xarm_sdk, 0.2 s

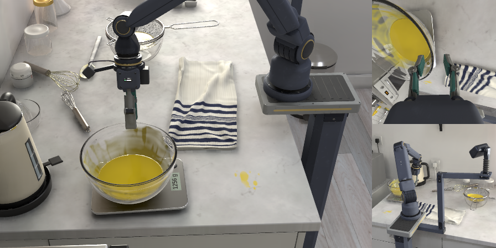R 526 169 129, 0 24 -97, 0 -97 -24, 45. Camera 441 1156 879, -4 -79 -62, -100 4 0
arm.set_servo_cartesian([525.9, 169.2, 128.6, -166.0, 0.2, -0.1])
arm.set_gripper_position(396)

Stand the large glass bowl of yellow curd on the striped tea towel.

arm.set_servo_cartesian([526.4, 173.7, 107.6, -166.0, 0.1, -0.1])
